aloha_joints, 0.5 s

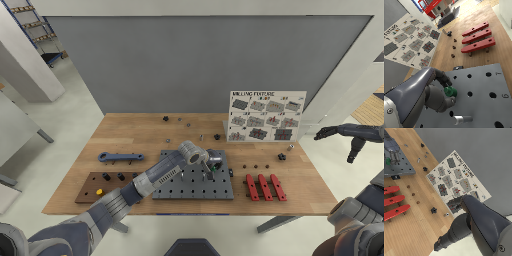R joints 63 57 -10 71 49 -112 -57, 430 -541 1094, 0 0 -100, 90 43 0, 96, tips 15 -12 123, 21 106 124, 4 106 125, -13 107 122, -28 104 102. L joints 9 35 -62 83 36 -61 -7, 450 -105 900, 0 -3 -100, -50 87 -3, 28, tips 15 -26 124, 24 -69 125, 6 -69 125, -10 -43 56, -22 -41 51. Torso joints 669. Base. Head 0 46. Camera 114 -2 1531, 70 0 -72, 0 -100 0
[0.153, 0.613, -1.085, 1.445, 0.634, -1.065, -0.115, 0.30, 0.015, -0.026, 0.124, 0.024, -0.069, 0.125, 0.006, -0.069, 0.125, -0.010, -0.043, 0.056, -0.022, -0.041, 0.051, 1.096, 0.988, -0.167, 1.237, 0.857, -1.948, -0.999, 1.00, 0.015, -0.012, 0.123, 0.021, 0.106, 0.124, 0.004, 0.106, 0.125, -0.013, 0.107, 0.122, -0.028, 0.104, 0.102, 0.669, 0.000, 0.000, 0.000, -0.003, 0.798]

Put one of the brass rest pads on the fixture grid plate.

[0.195, 0.705, -1.056, 1.618, 0.706, -1.259, -0.057, 0.44, 0.015, -0.018, 0.124, 0.024, -0.075, 0.125, 0.006, -0.075, 0.125, -0.010, -0.041, 0.062, -0.021, -0.039, 0.057, 1.096, 0.989, -0.167, 1.239, 0.858, -1.950, -0.997, 1.00, 0.015, -0.012, 0.123, 0.021, 0.106, 0.124, 0.004, 0.106, 0.125, -0.013, 0.107, 0.122, -0.028, 0.104, 0.102, 0.668, 0.000, 0.000, 0.000, -0.003, 0.798]
